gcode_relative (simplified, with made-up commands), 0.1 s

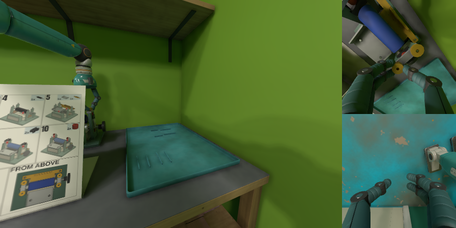R -82 -337 347, 0 0 -100, 34 94 0, 33, tips 0 -26 146, 12 24 147, -12 24 147. L 266 720 975, 0 0 -100, 93 38 0, 13, tips 0 15 145, 12 -16 146, -12 -15 146. Base. Head 46 11. Camera 171 67 1046, 68 70 -19, 72 -70 0

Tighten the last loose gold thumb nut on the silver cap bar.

T1 G91 G1 X0.0 Y0.0 Z0.0 A0.0 B0.0 C0.0 S33.2
T2 G91 G1 X-0.5 Y-1.3 Z-0.1 A0.0 B0.0 C-12.0 S0.0
